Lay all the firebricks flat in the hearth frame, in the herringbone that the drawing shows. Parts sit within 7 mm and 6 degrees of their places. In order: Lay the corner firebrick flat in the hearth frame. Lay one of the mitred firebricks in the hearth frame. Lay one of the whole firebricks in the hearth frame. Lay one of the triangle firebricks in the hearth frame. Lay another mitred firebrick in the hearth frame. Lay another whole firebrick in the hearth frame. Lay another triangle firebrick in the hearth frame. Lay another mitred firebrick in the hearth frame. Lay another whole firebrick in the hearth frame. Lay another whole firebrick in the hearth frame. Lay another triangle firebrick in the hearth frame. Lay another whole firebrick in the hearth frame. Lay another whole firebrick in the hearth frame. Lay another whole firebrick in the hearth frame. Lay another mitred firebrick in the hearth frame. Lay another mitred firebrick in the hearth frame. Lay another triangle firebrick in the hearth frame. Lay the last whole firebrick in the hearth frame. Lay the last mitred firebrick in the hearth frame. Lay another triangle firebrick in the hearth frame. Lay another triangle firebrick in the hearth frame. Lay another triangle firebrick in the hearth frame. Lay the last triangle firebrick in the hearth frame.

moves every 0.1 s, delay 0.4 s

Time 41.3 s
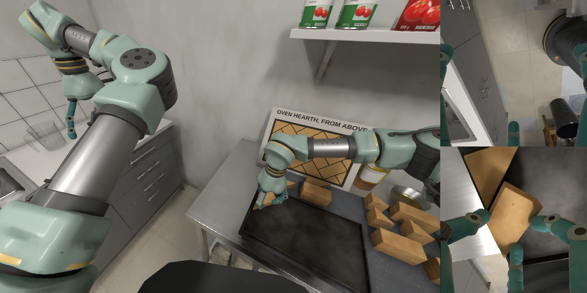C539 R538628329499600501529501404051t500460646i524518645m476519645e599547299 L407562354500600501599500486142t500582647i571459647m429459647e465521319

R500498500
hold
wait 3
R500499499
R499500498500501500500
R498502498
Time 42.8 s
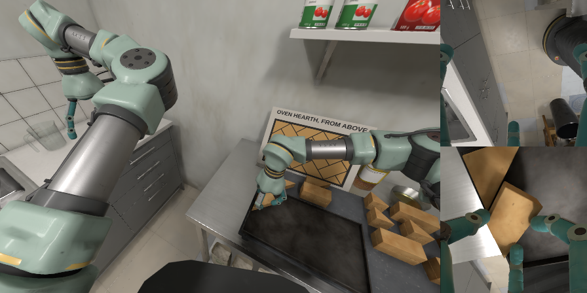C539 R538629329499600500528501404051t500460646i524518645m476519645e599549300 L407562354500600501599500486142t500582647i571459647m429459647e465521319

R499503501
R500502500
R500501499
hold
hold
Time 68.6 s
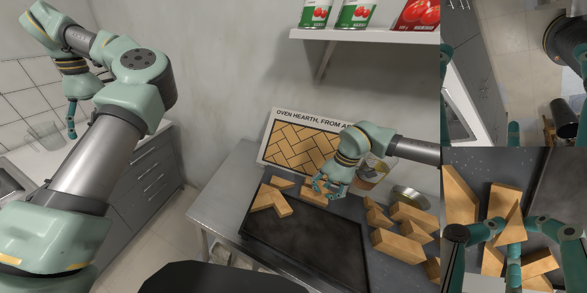C539 R589622336500600501431501428024t500481647i518510646m483510646e625546276 L407562354500600501599500486142t500582647i571459647m429459647e464521319

R473515500500492501500
R485516499
R493513499
R498508499
R499503499
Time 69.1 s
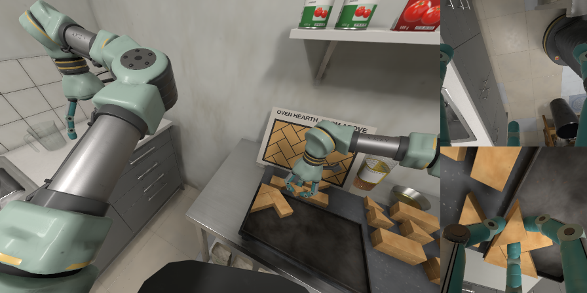C539 R567624337501600501449501414024t500481647i518510646m483510646e614547288 L407563354500600501599500486142t500582647i571459647m429459647e465521319

hold
R499499499
hold
hold
hold
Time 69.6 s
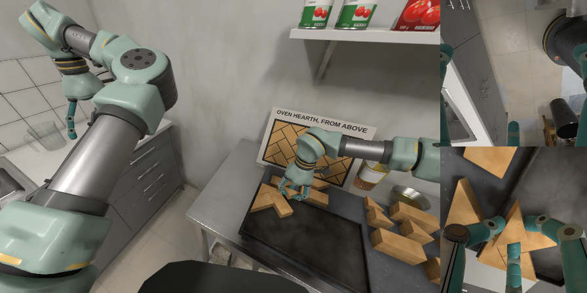C539 R564628337500600501452501412024t500481647i518510646m483510646e613550289 L407563354500600501599500486142t500582647i571459647m429459647e464521319

Ri491493495m507493496
R501499499500500499500
hold
hold
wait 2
R499500499500499500500
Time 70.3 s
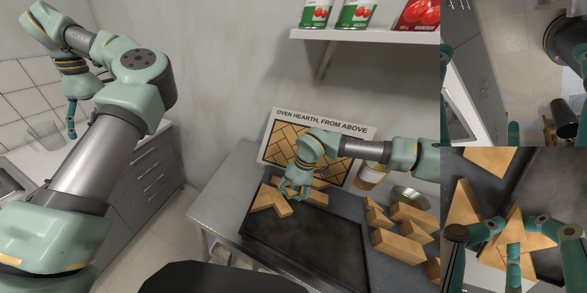C539 R564628338500600501452501412024t500480647i518510646m482510646e613550289 L407563354500600501599500486142t500582647i571459647m429459647e465521319

R498502500500498500500
R497504500500497501500
R498506499
R498506499
R498505499
R498504500
R497504501t500510495i492493496m508494496
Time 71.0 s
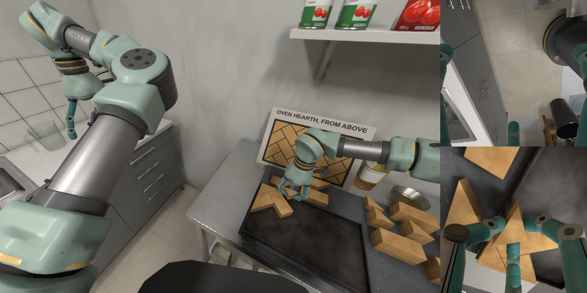C539 R564630338500600501453501412024t500480647i518510646m482510646e612551290 L407563354500600501599500486142t500582647i571459647m429459647e465521319

R498504501
R498503500
R499502499
hold
hold
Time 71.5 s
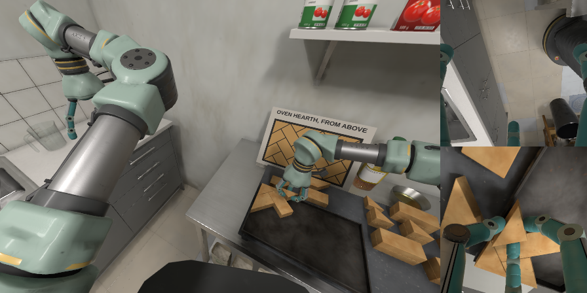C539 R563632338499600501454500411024t500480647i518510646m482510646e612552290 L407563354500600501599500486142t500582647i571459647m429459647e464521319

Rt500507497i494494497m505496498
Rt500503499i498498499m502499499
Rt500499500i501501500m499501500
Rt500498500i502501500m498501500
Rt500497500i502502500m497502501
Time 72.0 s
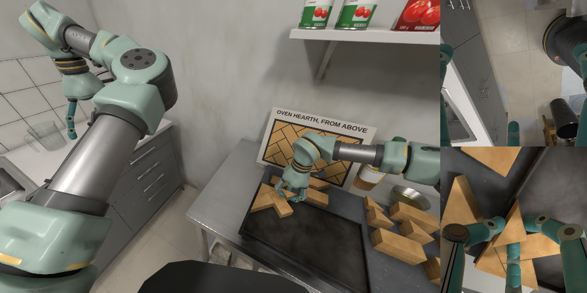C539 R563633339499600501454501411024t500480646i518510646m483510645e612553290 L407563354500600501599500486142t500582647i571459647m429459647e465521319

Rt500497500i503502500m495503501
hold
Ri501501500m495503501
Rm495503501
Rm495503501
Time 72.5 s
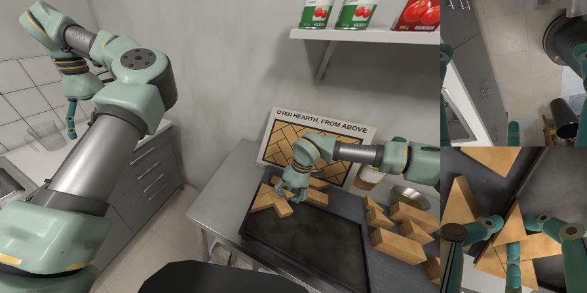C539 R563633339499600501454500411029t500477647i520512646m482510645e612553290 L407563354500600501599500486142t500582647i571459647m429459647e465521319

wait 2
R499497499m496502502
R499494499
R499488499m497502502
R499483499t500499500m499501501
R499480499t500498500i501500500m502499500
R499481499500500499500
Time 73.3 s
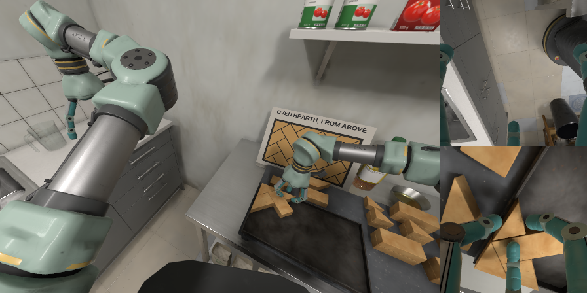C539 R563633339499600501454500411035t500475647i522513646m477513645e612553290 L407563354500600501599500486142t500582647i571459647m429459647e464521319

R499485499
R499490500
hold
hold
hold
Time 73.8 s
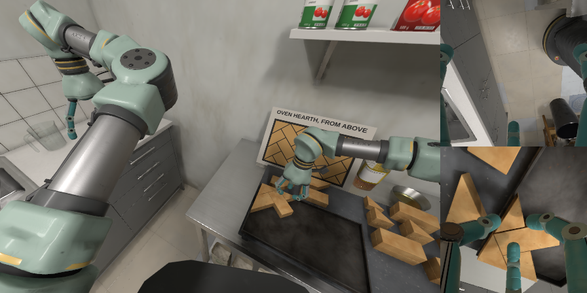C539 R563627339500600501454501411037t500473647i523513646m476513647e612549290 L407563354500600501599500486142t500582647i571459647m429459647e465521319

hold
R500494498
R501490496t500499500i501501501m499501500
R506484490
R512482482t500498500i502502501m498501500e513486486
R521485471i502501500
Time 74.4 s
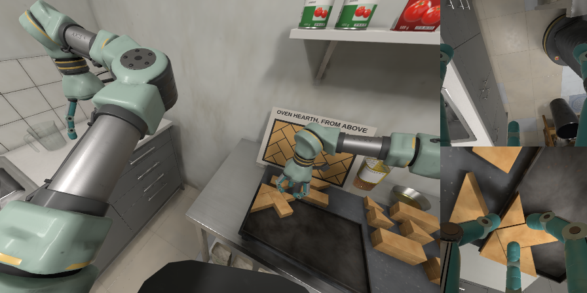C539 R563626339500600501454501411037t500473647i523513646m477513647e612548290 L407563354500600501599500486142t500582647i571459647m429459647e465521319

R530489461t500497500i503502500m498501500
R539494452501500500500
R546497447t500497500i502501500m498502500
R549499443501501499500i502501500m498501500
R548499442501501499500t500497500i502501500m497502500
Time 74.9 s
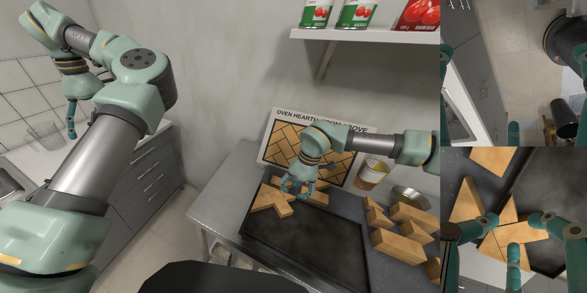C539 R567621334500600501454501411042t500471647i525514647m475514647e618544284 L407563354500600501599500486142t500582647i571459647m429459647e465521319

R547499441501501499500i502501500
R546499441501500499500t500497500i503501500m497502500
R547499441501500499500i503501500
R548499441501500499500t500497500i503502500m498501500
R548498442m498501500
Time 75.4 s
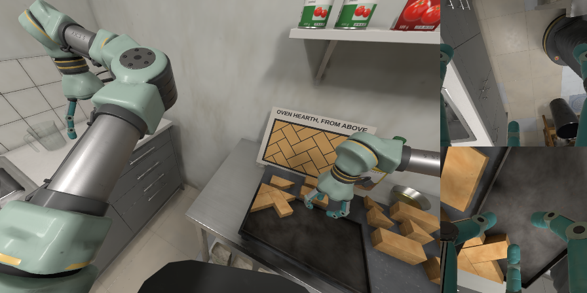C539 R582620317501600503454502411048t500468647i528516647m472516647e630544267 L407562354500600501599500486142t500582647i571459647m429459647e464521319

R548498443501500499500t500497500i502502500m497501500
R547499443501500499500i502501500m497501500
R547501443t500497500i502501500m497502500
R548501443501500499500i503501500
R550501443501501499500t500497500i503502500m498502500
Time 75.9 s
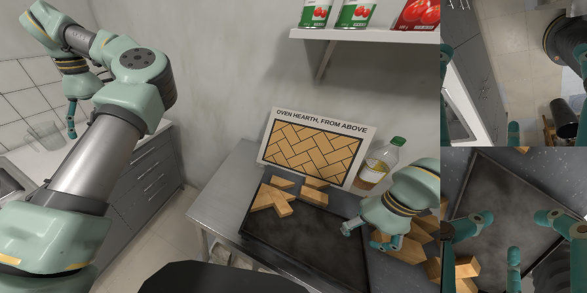C539 R600620296501600505453505412056t500464647i532518647m469518647e641549238 L407562354500600501599500486142t500582647i571459647m429459647e464521319

R549500443m498501500
R546499444501501499500t500497500i503502500m497501500e478523431
R543498447m497501500e477518440
R541497450t500497500i503501500m497502500
R538498455500500499500
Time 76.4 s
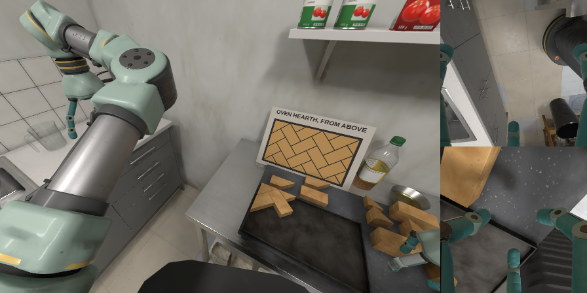C539 R620620274502600507453507412065t500459647i535520647m465520647e640562200 L406562355500600501599500486142t500582647i571459647m429459647e464521320

R535499458t500498500i502501500m498501500
R531499462
R527500466t500498500m499501500e486501476
R522503471
R517506476
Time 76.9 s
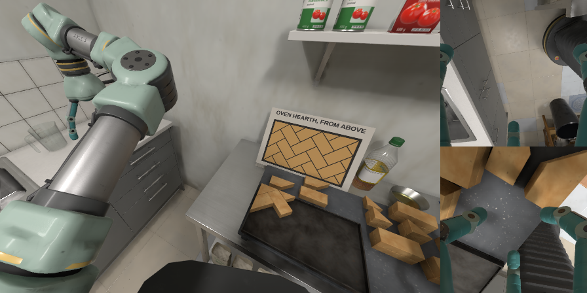C539 R640625260502600508452508413072t500456647i538522647m462522647e637571186 L412567360500600501599500485142t500582647i571459647m429459647e469525325

R512509483
R506510490
R502509494
R500507497
hold
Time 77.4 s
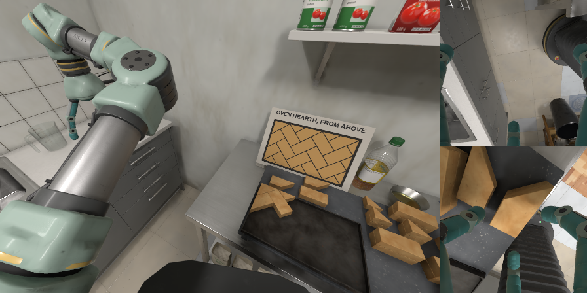C539 R650626248503600507452508413075t500454647i539522647m461523647e631571176 L412567360500600501599500485142t500582647i571459647m429459647e469525325

hold
hold
hold
hold
hold
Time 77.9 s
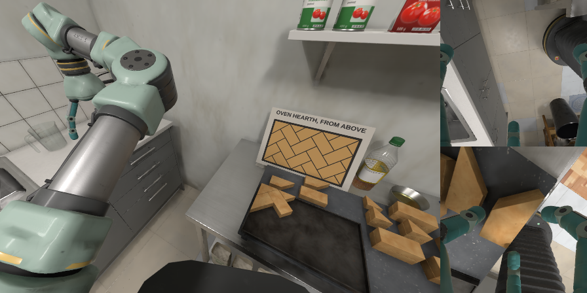C539 R652629245503600507452508413075t500454647i539522647m461523647e630572174 L412566360500600501599500485142t500582647i571459647m429459647e469525325

R498498500
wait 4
R498500499
R497502500
R496504500
R496504500
R497505499
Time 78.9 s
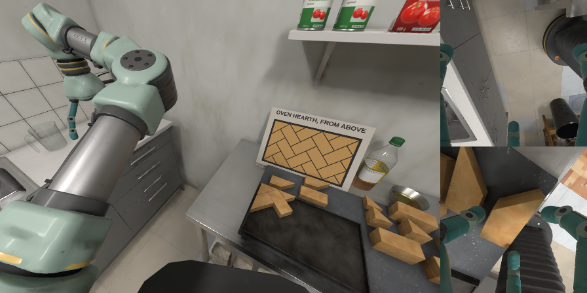C539 R652629245503600507452508413075t500454647i539522647m461523647e630572174 L412566360500600501599500485142t500582647i571459647m429459647e469525325

R497505499
R498506498
R498506499
R499506499
R498506499e500506502
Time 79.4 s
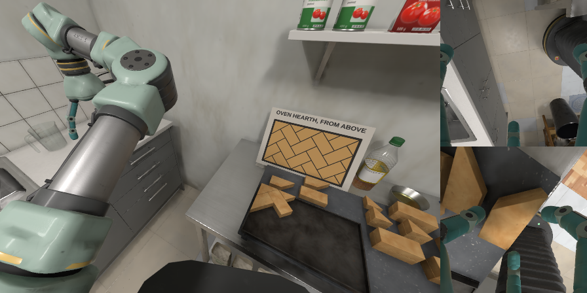C539 R651631246503600507452508413075t500454647i539522647m461523647e630572174 L412566360500600501599500485142t500582647i571459647m429459647e469525325

R498505499
R498505499
R499504499
hold
hold
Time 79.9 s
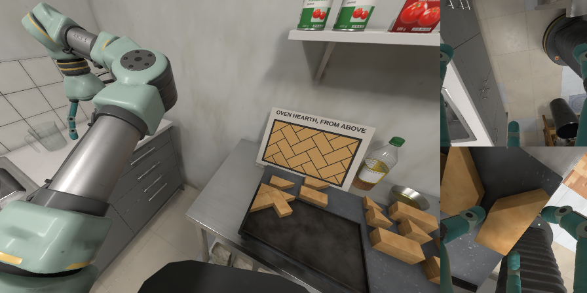C539 R651634246503600507452508413075t500454647i539522647m461523647e629574174 L412566360500600501599500485142t500582647i571459647m429459647e469525325

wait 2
Rt500505500i495498500m504497500
hold
Rt500505500i495497500m504497500
Rt500499500i495497500m505497500
Ri495497499
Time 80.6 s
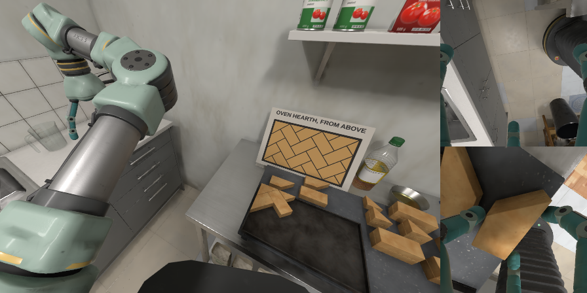C539 R651636246503600507452508413075t500454647i539522647m461523647e629575174 L412567360500600501599500485142t500582647i571459647m429459647e469525325

Ri495497499m501500499
Ri495496499
Ri496497500m499501500
Ri496497500
Rt500504499i497498499m503498500
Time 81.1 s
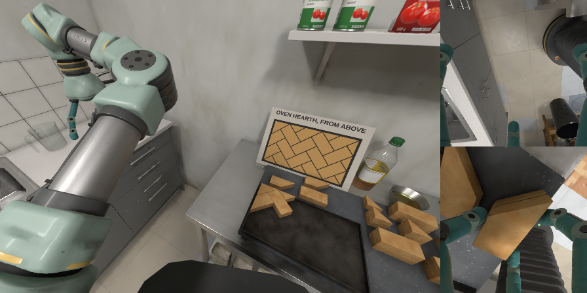C539 R651636245503600507452508413065t500456647i533520647m466519647e629575174 L412567360500600501599500485142t500582647i571459647m429459647e469525325

Rt500509498i493495497m509494498
Rt500513497i489492495m513492496
Ri490492496
Rt500513498i491491497m508493498
Rt500512498i491492497m507494498
R498496499e502503501
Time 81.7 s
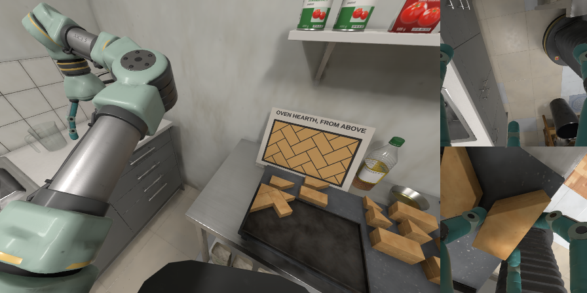C539 R651636246503600507452508413058t500457647i527517646m470518646e629575174 L412567360500600501599500485142t500582647i571459647m429459647e469525325

R498493499
R498487499
R499479499
R496473503
R491472509500498500500
R482476520500495500500
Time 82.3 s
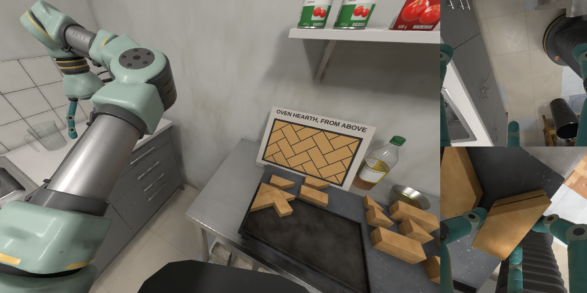C539 R650634245503600507452508413051t500457647i522518645m476517645e629574174 L412566360500600501599500486142t500582647i571459647m429459647e468525325

R473483532500492500500e518495529
R464491542500489500500i495491497m504494498e522497537
R457496549500488500500e525497546
R453499552500487500500e526493553
R452499553500486500500e526489559
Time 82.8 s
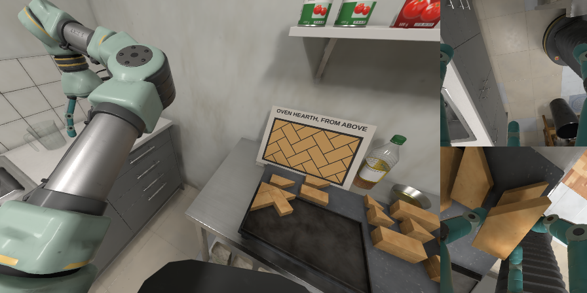C539 R648625249503600507454508412051t500457647i522518645m476517645e631570175 L412564360500600501599500485142t500582647i571459647m429459647e468523325

R452499554501486500500
R452499553501485500500
R452499552501486500500
R452498552501486500500
R452499552500486500500
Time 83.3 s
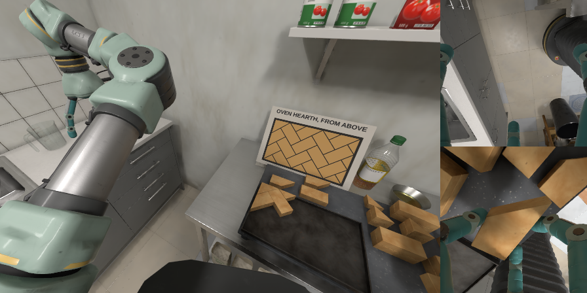C539 R631625269502600507470507405051t500457647i522517645m476517645e641567196 L412565360500600501599500485142t500582647i571459647m429459647e469524325

R452500552500486500500
R453501552500485501500
R455501552501486501500
R455500552501486501500i495490497m504493498
R454499551501486500500e481483578
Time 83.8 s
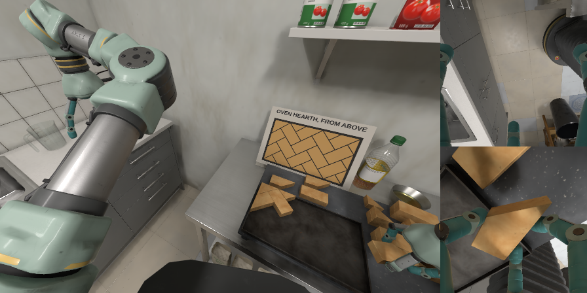C539 R611622284501600507487508401051t500457647i522517645m476517645e643557214 L406562355500600501599500486142t500582647i571459647m429459647e464521320

R454499549501486500500e477485574
R455499548501487500500
R458500545501488500500
R461499542501489500500
R465499538500490500500
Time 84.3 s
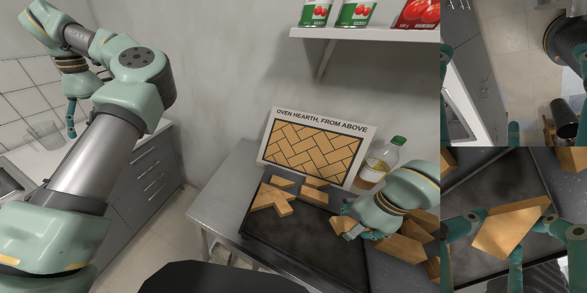C539 R595623303499600507506507400050t500457647i522517645m477517645e640549243 L406562355500600501599500486142t500582647i571459647m429459647e464520319

R470500533500491500500
R475501527500492501500
R480504521501494501500
R486508514501495500500i496490497m502493498
R492511509
